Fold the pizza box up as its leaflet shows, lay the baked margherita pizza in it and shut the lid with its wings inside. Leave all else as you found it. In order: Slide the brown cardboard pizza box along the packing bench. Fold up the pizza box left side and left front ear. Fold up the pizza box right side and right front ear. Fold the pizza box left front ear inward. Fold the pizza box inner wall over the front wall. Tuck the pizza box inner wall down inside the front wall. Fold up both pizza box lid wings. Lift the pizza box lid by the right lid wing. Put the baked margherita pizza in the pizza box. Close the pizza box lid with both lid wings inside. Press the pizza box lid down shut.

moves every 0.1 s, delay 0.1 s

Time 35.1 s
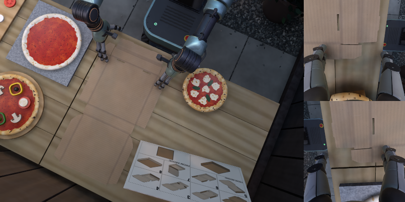C581 R462764355520598492457501410126t500425645i512574647m488576646e477695434 L522763328476596512544500590126t500575646i512426647m488424646e572695387

Rm500492503
R501500501 L501500502m500507502
R499494497 L498495498
R498489492501500498500m500492502 L495489493m500507503
R496489486m500497501 L493489489501500499500m500502501
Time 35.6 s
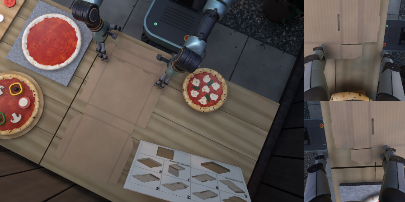C581 R461763354520598492457502410126t500425645i512574647m488572648e477695434 L521762327476596512544500590126t500575646i512426647m488428647e572694387

R494493484m500504499 L492493486m500497499
R493496482m500506498 L491497483m500496498
R493497481 L491497483m500496499
R496498489 L495498490
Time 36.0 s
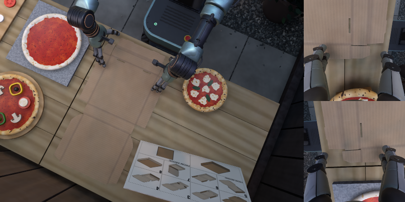C581 R459760347522597493457503410126t500425645i512574647m488572648e473687426 L517759321477596513544498590126t500575646i512426647m488428647e568686378

R499498497 Lm500499500
hold
hold
hold
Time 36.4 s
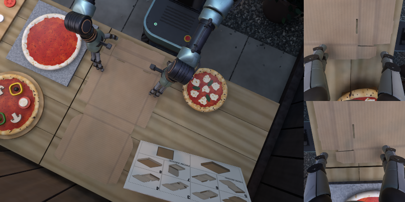C581 R457760343522597493457503410126t500425645i512574647m488574647e471683421 L516759318477596513544498590126t500575646i512426647m488426647e566682374

hold
L501498501
L501497502
hold
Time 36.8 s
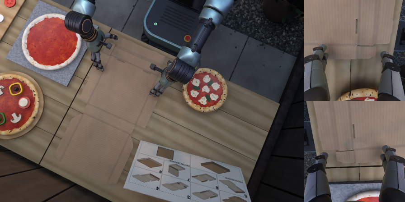C581 R458760343522597493457503410126t500425645i512574647m488574647e471683421 L516759318477596513544498590126t500575646i512426647m488426647e566682374

hold
hold
hold
B503500500
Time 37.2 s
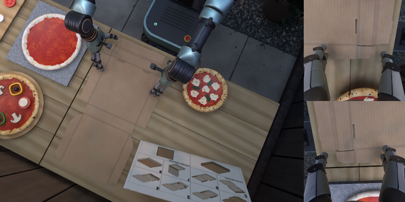C581 R458760343522597493457503410126t500425645i512574647m488574647e471683421 L516759318477596513544498590126t500575646i512426647m488426647e566683375

B512500500
B524500500
B535500500
B544500500
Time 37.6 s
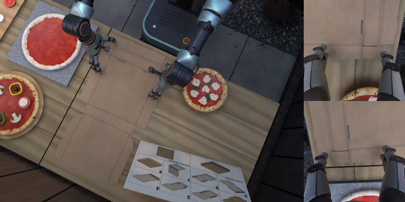C581 R455759338522597492457502410126t500425645i512574647m488574647e468682417 L513758313476596513544499590126t500575646i512426647m488426647e564682370

L499501498 B549500500
B550500500
B548500500
B542500500
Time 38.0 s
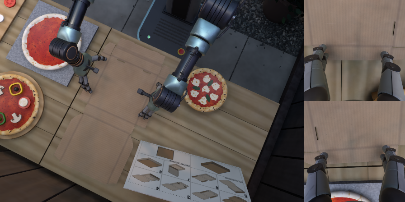C581 R446761320522597493457503410126t500425645i512574647m488574647e459682398 L505759295477596513544498590126t500575646i512426647m488426647e555682352

B532500500
B523500500
hold
hold
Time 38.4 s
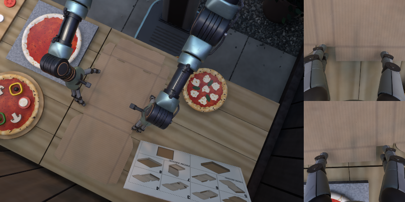C581 R439761306522597493457503410126t500425645i512574647m488574647e453683385 L498759281477596513544498590126t500575646i512426647m488426647e549683339

hold
hold
hold
hold
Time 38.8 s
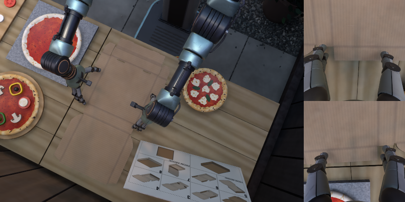C581 R440760308522597492457503410126t500425645i512574647m488574647e453683385 L498758282477596513544499590126t500575646i512426647m488426647e548683339

hold
hold
hold
hold
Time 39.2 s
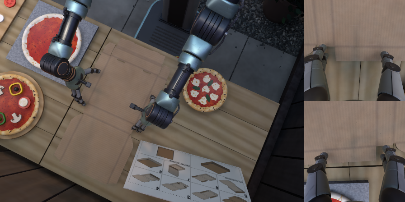C581 R440760307522597493457503410126t500425645i512574647m488574647e453683385 L498759281477596513544498590126t500575646i512426647m488426647e548683338

R501501502 L502501502
R500504502 L502503501
R500505502 L502504501
R501505503 L502504502
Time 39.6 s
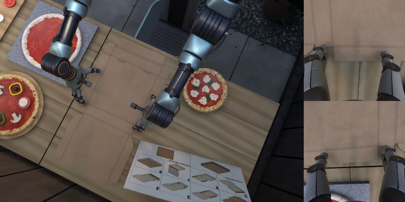C581 R440762307522597493457503410126t500425645i512574647m488574647e452682385 L498760282477596513544498590126t500575646i512426647m488426647e548682338

R501504503 L503504502
R501504503 L503503503
L502501502
R501500502
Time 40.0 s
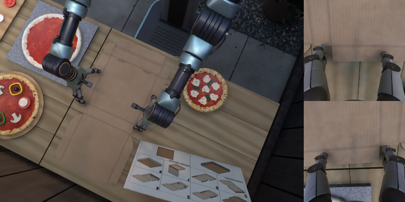C581 R440764307522597493457503410126t500425645i512574647m488574646e452681384 L499762282477596513544498590126t500575646i512426647m488426647e548682337

hold
hold
B499500500
B491500500
Lm500500499 B478500500
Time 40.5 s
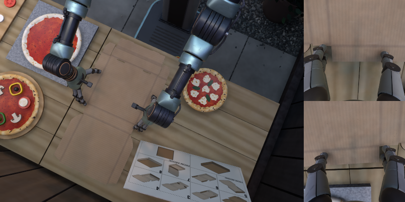C581 R440764307521597492457502410126t500425645i512574647m488574646e452681384 L499763282477596513544498590126t500575646i512426647m488426647e548682337

Lm500501500 B463500500
R504497509m500495502 B450500501
Rm500493503 Lm500505502 B445500501
Rm500492503 Lm500505502 B446500501
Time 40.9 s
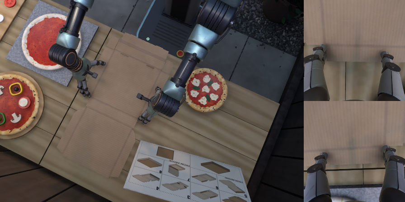C581 R446765319522597493457503410126t500424645i512574647m488579644e459682398 L505763294477596513544499590126t500575646i512426647m488423645e555683351

Rm500494503 B450500500
Rm500497502 Lm500501501 B462500500
B477500500
hold
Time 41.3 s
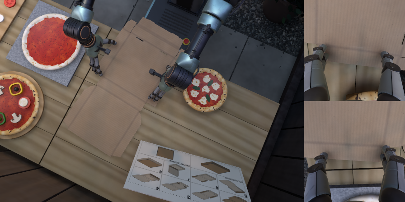C581 R456764340521597492457502410126t500425645i512574647m488574647e468681416 L516762315476596513544499590126t500575646i512426647m488426647e564681369

Rm500497501
hold
hold
hold
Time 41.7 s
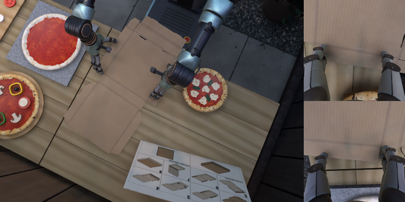C581 R456764341521597492457502410126t500425645i512574647m488572648e468681417 L516762315476596512544499590126t500575646i512426647m488426647e565681371

Rm500499500 Lm500500499
Rm500499500 Lm500501500
Lm500502501
Lm500503501
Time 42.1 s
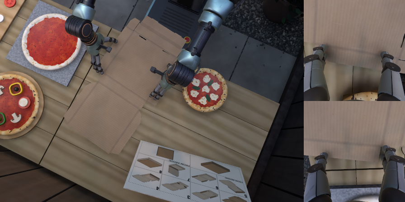C581 R457764341521597492457502410126t500425645i512574647m488574647e469682418 L516762316476596512544499590126t500575646i512426647m488424645e565682372

Lm500503501
R501498501500500500500 L501498501500500500500
Re500503500 Lm500504502e500502500
Re501509502 Lm500504502e500508501
R501497502e501513503 Le501513503
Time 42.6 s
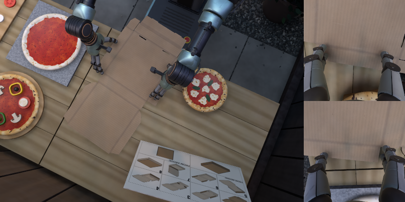C581 R457764341521597492457502410126t500425645i512574647m488574647e469683418 L516762315476596512544500590126t500575646i512426647m488426646e566683372

Re502516503 L501498503e501516503
Rm500499500e502519503 Le501519503
Rm500501500e502521502 Le500521502
Re501522502 Le500521501
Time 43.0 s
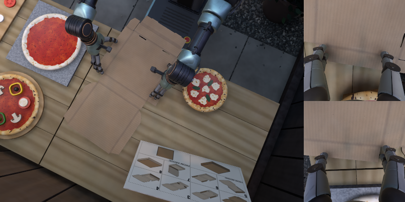C581 R457764341521597492457502410126t500425645i512574647m488572647e470691421 L516762316476596512544499590126t500575646i512426647m488426647e567692375

Re501521501 Le499520501
R500499501e500520500 L500499501e499519500
Re500518500 Le499517499
Re500515499 Le499514499
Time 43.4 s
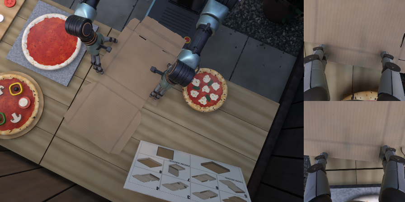C581 R457764341521597492457502410126t500425645i512574647m488574647e472701422 L516762316476596512544500590126t500575646i512426647m488427647e567702376

Re500511498 Lm500501500e499510498
Re499508498 L500500501e499507498
R501500501
hold
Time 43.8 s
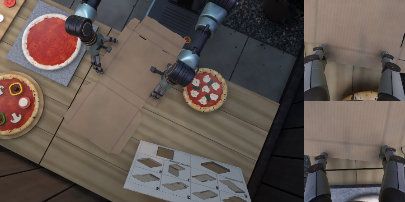C581 R457764341521597492457502410126t500425645i512574647m488574647e472708422 L516762316476596512544500590126t500575646i512426647m488427647e567708377

Lm500500501
hold
R500499501
Lm500500499
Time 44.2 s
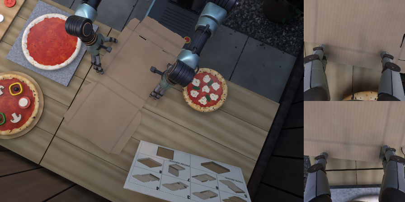C581 R457764341521597492457502410126t500425645i512574647m488574647e472708422 L516762316476596512544499590126t500575646i512426647m488427647e567708377

L500499500
L498495496
L494492491m500499500
L490494484
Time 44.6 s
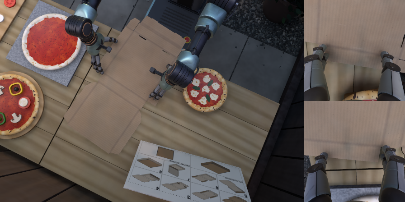C581 R457764341521597492457502410126t500425645i512574647m488574647e472708422 L515761314476596512544499590126t500575646i512426647m488427647e566707376

L487497480
L491501485500500500500
L496504495
R501499502 L499506499
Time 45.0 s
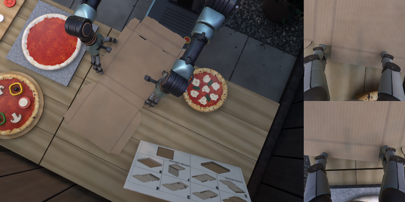C581 R456764341521597492457502410126t500425645i512574647m488574647e472708422 L511761307477596513544498590126t500575646i512426647m488426647e562695367

L499505500
L502504504
L504502509
L506501511
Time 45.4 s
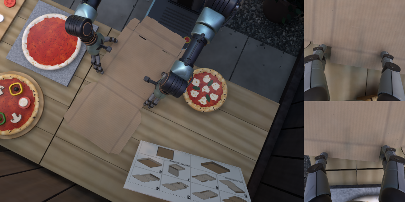C581 R457764341521597492457502410126t500425645i512574647m488574647e472708423 L510763307476596512544499590126t500575646i512426647m488423646e561693365

L507500512m500503501
L506500512m500504501
L506501512
L506500512m500505502
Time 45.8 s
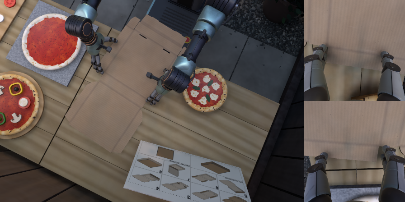C581 R457764341521597492457502410126t500425645i512574647m488574647e472708422 L512763311476596512544500590126t500575646i512426647m488424646e564701371

L506500512
L506500511m500505502
L506500511t500500499m500506502
L504500508
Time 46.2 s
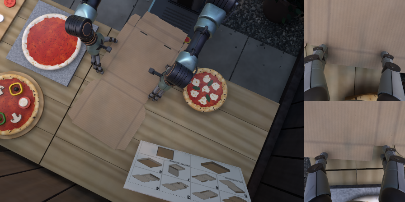C581 R457764341521597492457502410126t500425645i512574647m488574647e472708422 L515763315476596512544500590126t500575646i512426647m488424646e566707375

Rm500499499 Lm500505502
Lt500500501
hold
R501498501t500504500i500496500m500496500 L501499503t500495501i500503500m500504502
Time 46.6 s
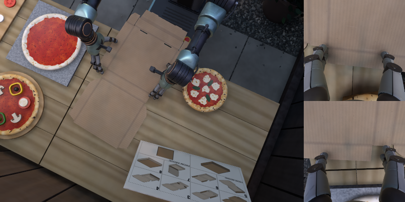C581 R457764341521597492457502410126t500425645i512574647m488573646e472708422 L515763316476596512544500590126t500576645i512426647m488426646e566708377

R502491500498495499500t500512500i500488500m500488500 L501488506503495500500t500488500i500512500m500502501
R504483500496489498500t500512500i500488500m500487501 L501475510504488500500i500512500
R506479500495486497500t500510500i500489500m500488500 L502473511504485500500t500491499i500511500m500499500
R507482500495486497500t500507500i500489500m500488500 L504481511504486501500t500493500i500511500
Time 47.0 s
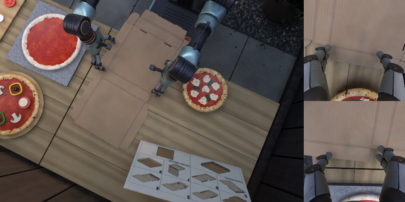C581 R458759341524597491467499405108t500437646i512562647m488561647e472708422 L515756319475596513533496594114t500564646i512438647m488427647e567710379

R507488499495487497500t500506500i500489500m500488500 L505490510505486501500t500494500i500511500
R509493499494488497500t500505500i500489500m500488500 L505496509506486500500t500495500i500511500
R511496500493488497500t500506499i500489498m500488494 L505499510507487499500t500495499i500511498
R512497500493488496500t500508500i500489494m500488490 L506499510506487499500t500495500i500511494
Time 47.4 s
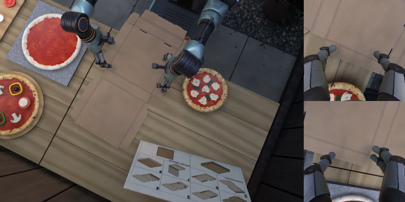C581 R461755341530595489484493401089t500443646i512551647m488548647e471708422 L517753323472595514514490598102t500557646i512449647m488426647e569713382

R513497499493488496500t500509500i500488488m500487485 L507499511506486499500t500495500i500512488
R514497499492488496500t500509497i500488486m500489489 L506499511506486500500t500495500i500505493
R516497499492488496500t500509493i500489490m500490494 L506499511506486500500t500495500i500504494
R517497499492488496500t500509490i500490495m500492498 L508500511506486500500t500495500i500503495
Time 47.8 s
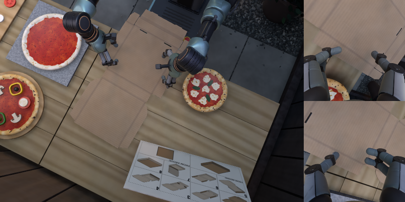C581 R466754341537591484502482402062t500454645i512534635m488531632e472709423 L519752327470594516494481598089t500551646i512464637m488426647e572716385

R518498499493488496500t500513487i500492499 L508499511506486500500t500495499
R519498499493488496500t500511490m500497500 L508499511506486499500t500495497
R519498498492488496500t500508494 L508499512506486499500t500495495
R519498498492488496500t500506498 L509499512506487500500t500495495
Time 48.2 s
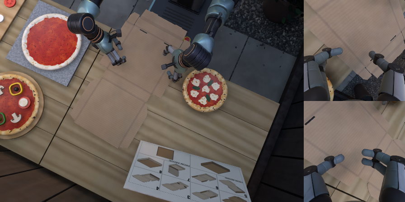C581 R474753340546587482518471406038t500469631i512524631m488523630e475710424 L521752331467593518473472592081t500545644i512467633m488426647e575719389

R518498499493488496500t500505500 L509499512506487500500t500494493
R518499498492488496500 L509500513507486499500t500495493
R518499497492488496500 L509499513507486499500
R518500497492489497500 L510499514506486499500t500499497
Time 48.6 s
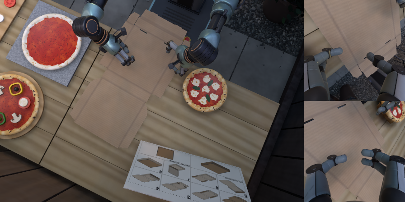C581 R483753339555581481535457416030t500475629i512523631m488523631e476709423 L525752337463591520452463580073t500537636i512467632m488426647e580722393

R517501497491489498500 L512501514506487499500
R516504498490489498500 L514504514508488498500
R517506497490490499500 L516507514508488498500t500496504i500504499m500507502
R517508496490491499500 L517509514508488498500t500504505i500500499m500503500
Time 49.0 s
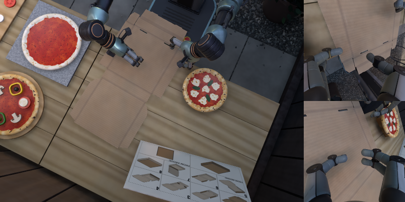C581 R490754337561577480546445430030t500476629i512523631m488523631e479709421 L530753342461590522436457564072t500536634i512467632m488426647e586725398

R517509496489490499500 L519510515508488497500t500501499i500499500m500509499
R517509496490490499500 L519513515508488497500t500501497m500508498
R512509498493494500500 L512515510505492499500m500509499
R504508500497498500500 L505516504502497500500m500511500
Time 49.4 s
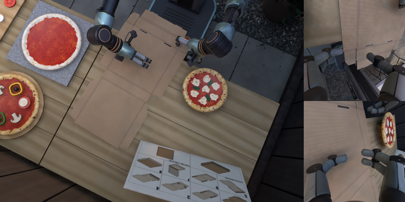C581 R497759336565573478554435446030t500476629i512523631m488523631e481708420 L538758347461589524424454547067t500536635i512467632m488438647e595727403

R499508502 L501518501m500512500
R498506501 L499516500m500512500
R499505501 L499511501t500499499m500511498
Lt500499498m500512492
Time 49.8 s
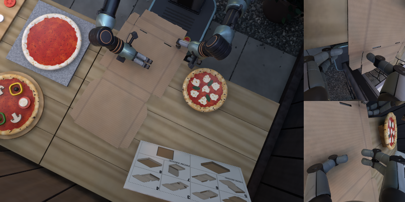C581 R497762336565573478555435447028t500478628i512523631m488523631e481707420 L539766348461588525424453545060t500536634i512467632m488452647e597728404

Rt500497502 Lt500499499m500513487
Rt500496502 Lt500498503i500504499m500505500
Lt500489500i500509497m500507503
Rt500495502 L500499500t500500499i500499500m500503494
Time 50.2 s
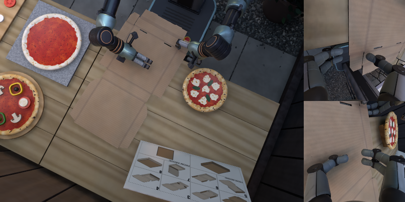C581 R497762336564573478555436447028t500478629i512523631m488523631e481707419 L539766348461588525424453545051t500534634i512469632m488463640e596728404

Lt500502497m500501493
Rt500495502 L499499499m500498493
Rt500495502 Lm500499497
Rt500495502
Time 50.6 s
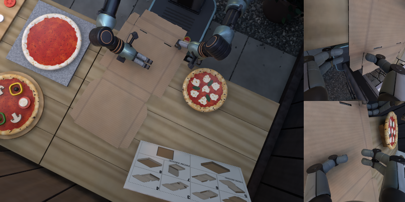C581 R497762336564573478555436447028t500477629i512523631m488523631e481707419 L538766348461588525424453545049t500533631i512468632m488467634e596728404

hold
Rt500494502
L499501500
L497503502
L495504503
L493502505
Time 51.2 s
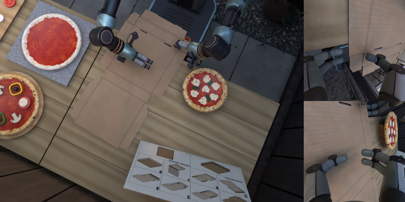C581 R497762335564573478555436447029t500477629i512523631m488523631e481707419 L538767347461588525424453545050t500534631i512467632m488467632e596728404

Rt500494503 L491500505
L490499506
L492498505
L495495503
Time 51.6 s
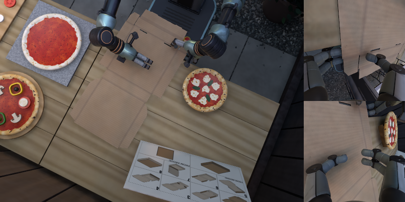C581 R498761335564573478555435447030t500476630i512523631m488523631e481707419 L534768350461588525424453545050t500534631i512467632m488467632e592728407

L497493502
L499491500
L500490500
L500488500i500501500
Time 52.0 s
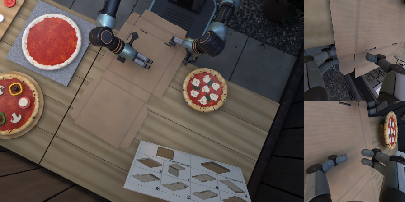C581 R498761335564573478555436447030t500476630i512523631m488523631e481707419 L533765351461588525424453545050t500534631i512466632m488467632e591728407

L499488501i500502499
L497488502i500504499m500501499
Rt500494502 L496488502i500505498
L496490502
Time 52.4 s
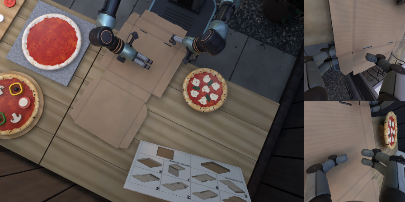C581 R497761335564573478555436447030t500476630i512523631m488523631e481707419 L533761351460588525424453545052t500534631i512463634m488465633e590728407

Rt500494502 L496492501i500508497m500503498
Li500509496m500504498
Rt500493502 Li500510496m500505498
Li500511496
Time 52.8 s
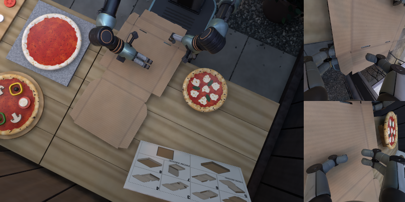C581 R497760335564574478555436446029t500477629i512523631m488523631e481707419 L532759352460588525424453545053t500534631i512462633m488465632e589728407

Li500511496
Rt500492503 Li500511496m500505499
Li500512496
hold
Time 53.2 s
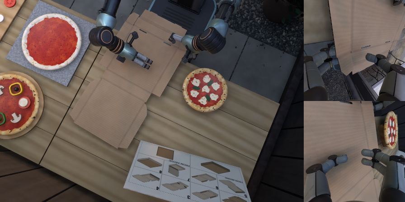C581 R497760335563574478556437446029t500477629i512523631m488523631e481707419 L532759352460588525424453545052t500534631i512464632m488466632e589728407

Li500512496
hold
Rt500492504
hold
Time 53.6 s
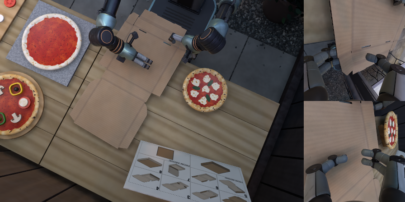C581 R497760335563574478556437446029t500476629i512523631m488523631e481707419 L532759352460588525424453545050t500534631i512466632m488468632e589728407

R501510502 Lm500502499
R500512502 Li500511495
R500514502t500492503 L497495501
R500515502 L495493502i500511495
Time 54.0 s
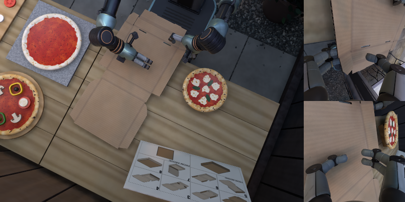C581 R497761335563574478556437446030t500476629i512523631m488523631e481707419 L532759352460588525424453545050t500534631i512466632m488468632e589728407

R500515503 L494492502i500511495m500501499
L493492502
Rt500491504 L493493502
L493494502m500501499
